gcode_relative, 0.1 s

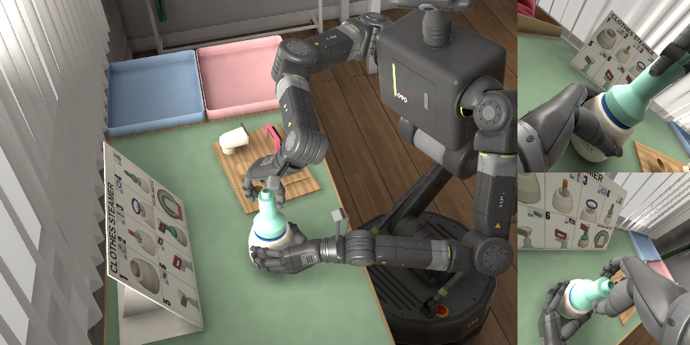R 577 25 190, 0 0 -100, 42 -91 0, 53, tips 15 12 124, 24 80 125, 7 80 125, -10 41 61, -21 40 55. L 582 35 60, 17 -95 -26, -99 -17 -2, 96, tips 16 18 120, 22 -98 126, 4 -101 126, -12 -103 122, -28 -98 106. Base. Camera 1043 880 1192, -34 -64 -68, -83 54 -9

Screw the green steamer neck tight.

T1 G91 G1 X0.0 Y0.0 Z0.0 A0.0 B0.0 C2.0 S52.0
T2 G91 G1 X0.0 Y0.0 Z0.0 A0.0 B0.0 C0.0 S87.2
